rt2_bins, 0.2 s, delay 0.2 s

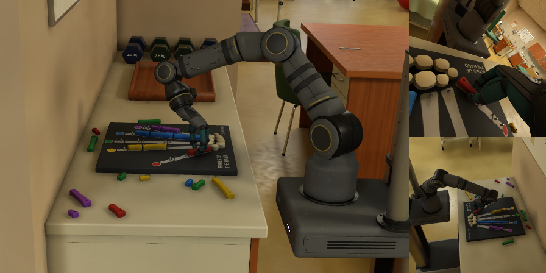R 388 -144 32, -3 5 -100, -62 78 6, 11, tips 13 27 105, 18 50 105, 3 50 106. Base. Camera 466 1422 658, -6 -93 -35, -100 5 4

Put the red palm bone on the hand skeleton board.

0 128 128 129 128 128 128 215 127 118 130 128 133 129 127 133 129 128 128 128
